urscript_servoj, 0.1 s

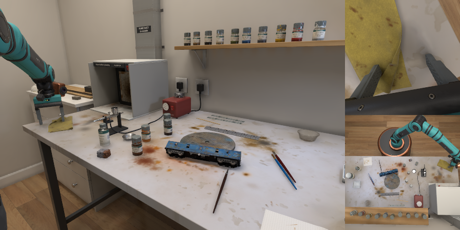R joints -13 26 84 0 69 -7, 878 184 16, 0 0 -100, -34 94 0, 84. Camera -163 -304 332, 95 -9 -29, -11 -99 -2
servoj([-0.2215, 0.4580, 1.4681, 0.0011, 1.2069, -0.1255])
rq_move(60)

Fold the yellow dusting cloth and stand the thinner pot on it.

servoj([-0.2357, 0.4910, 1.4105, 0.0016, 1.2291, -0.1119])
